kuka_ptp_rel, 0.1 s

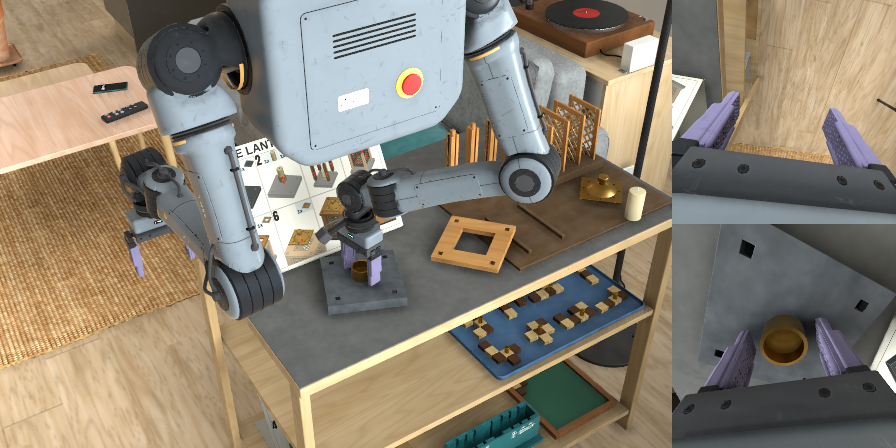R joints -26 15 -36 105 16 -75 101, 191 -116 865, 0 0 -100, 98 22 0, 68. L joints -27 -2 6 126 4 -100 -10, 275 280 1009, 0 0 -100, 0 100 0, 94. Torso joints 661. Base. Camera -991 533 1966, 72 -36 -59, -48 -87 -5

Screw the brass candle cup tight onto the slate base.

R: PTP_REL {A1 0.51, A2 0.88, A3 -0.38, A4 0.07, A5 -2.74, A6 -0.10, A7 -3.16}
